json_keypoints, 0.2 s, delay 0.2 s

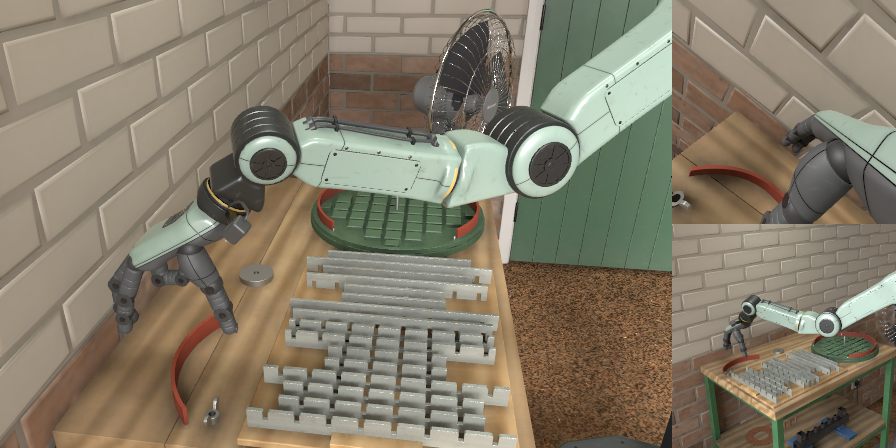R 873 63 60, -1 0 -100, 96 -27 0, 114, tips 19 -10 148, 31 122 150, 8 124 150, -14 49 80. Base. Camera 776 733 514, -14 -88 -44, -99 16 -1
{"arm": {"points": [873.4, 63.4, 180.4, 808.1, 80.9, 60.7, 937.4, 45.1, 60.1], "thumb": [19.4, -10.2, 148.0], "index": [30.9, 122.4, 149.6], "middle": [7.8, 123.7, 149.7], "ring": [-14.0, 48.7, 80.1]}, "base": [0.0, 0.0, 0.000]}

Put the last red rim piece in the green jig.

{"arm": {"points": [874.6, 63.4, 178.2, 817.3, 79.7, 58.6, 930.8, 48.3, 57.9], "thumb": [19.5, -2.0, 148.7], "index": [30.8, 113.0, 149.7], "middle": [7.8, 114.9, 149.6]}}
